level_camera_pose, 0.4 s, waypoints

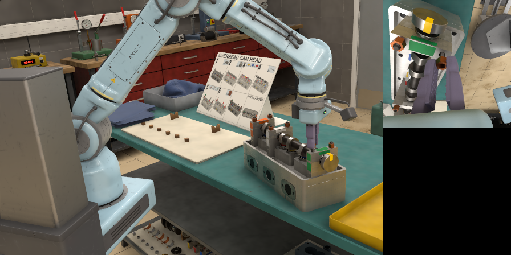R 253 358 885, 0 100 0, -60 0 -80, 12. Base. Camera 535, -3 32 95, 100 9 0
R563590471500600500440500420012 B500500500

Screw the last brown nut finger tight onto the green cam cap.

R563591471500600500440500420000
